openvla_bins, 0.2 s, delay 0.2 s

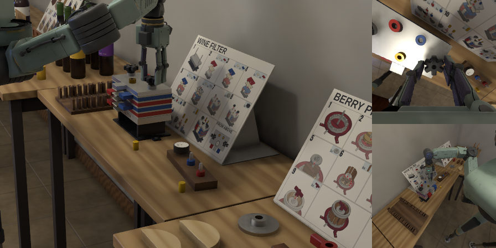R -98 -140 1733, -3 94 34, 84 21 -50, 45. Base. Camera 655, 3 -94 -34

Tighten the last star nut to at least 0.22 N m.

129 128 128 125 207 157 87 128 128 128
